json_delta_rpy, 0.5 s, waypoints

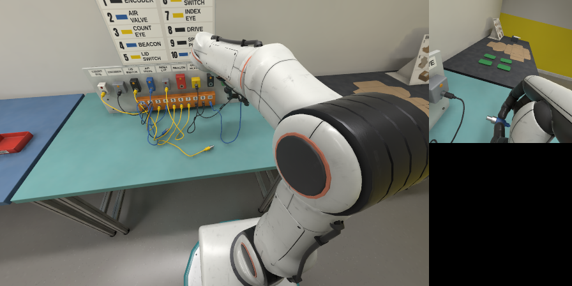R 603 -46 1015, 37 -5 -93, -9 -100 2, 0, tips 25 51 154, 26 79 157, 10 64 89, -14 61 79, -31 59 72. Base. Head -8 49. Camera 17 146 1407, 65 -9 -75, -14 -99 0

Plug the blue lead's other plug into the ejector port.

{"arm": {"position": {"x": 95.4, "y": 32.2, "z": -25.0}, "rotation": {"roll": -1.9, "pitch": -0.1, "yaw": -0.3}, "thumb": {"thumb_x": 1.2, "thumb_y": 8.8, "thumb_z": -4.0}, "index": {"index_x": 1.9, "index_y": -8.7, "index_z": -4.1}, "middle": {"middle_x": 0.0, "middle_y": -0.3, "middle_z": 0.5}, "ring": {"ring_x": -0.4, "ring_y": -0.3, "ring_z": 0.4}, "little": {"little_x": 0.7, "little_y": -0.2, "little_z": 0.5}}, "base": {"forward": 0.2, "left": 0.0, "turn_left": 0.0}, "head": {"pan": 0.1, "tilt": 0.0}}
